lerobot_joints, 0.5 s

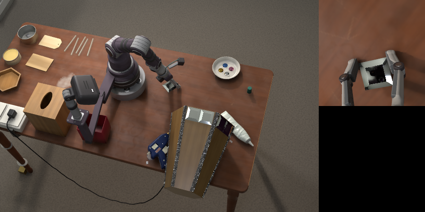R joints 28 45 24 143 -3 -15 116, 195 51 17, 23 30 -93, 79 -62 0, 45. Camera 573 -898 1523, -23 47 -86, 95 30 -9
{"j1.pos": 28.0, "j2.pos": 44.6, "j3.pos": 24.4, "j4.pos": 143.0, "j5.pos": -3.1, "j6.pos": -15.1, "j7.pos": 115.8, "grip.pos": 49}

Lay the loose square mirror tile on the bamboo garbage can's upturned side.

{"j1.pos": 17.2, "j2.pos": 45.9, "j3.pos": 29.6, "j4.pos": 134.7, "j5.pos": 0.1, "j6.pos": -7.9, "j7.pos": 117.7, "grip.pos": 48}
